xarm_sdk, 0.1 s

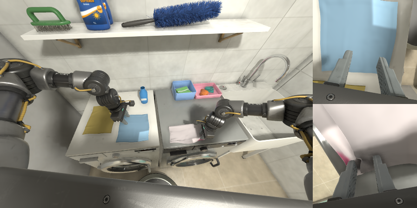R 450 -277 317, 0 4 -100, 100 2 0, 27. L 447 217 462, 7 -17 -98, -100 0 -7, 40. Base. Head 5 50. Camera 127 7 1007, 64 6 -77, 9 -100 0
right.set_servo_cartesian([450.4, -277.2, 317.4, -179.9, -2.1, 91.1])
right.set_gripper_position(211)
left.set_servo_cartesian([446.7, 217.1, 461.5, -175.9, -10.0, -90.7])
left.set_gripper_position(311)
base.move(0.0, 0.0, 0.0)
head.move(5.1, 49.9)

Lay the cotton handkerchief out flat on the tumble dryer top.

right.set_servo_cartesian([453.6, -277.9, 317.3, -180.0, -2.1, 91.1])
right.set_gripper_position(190)
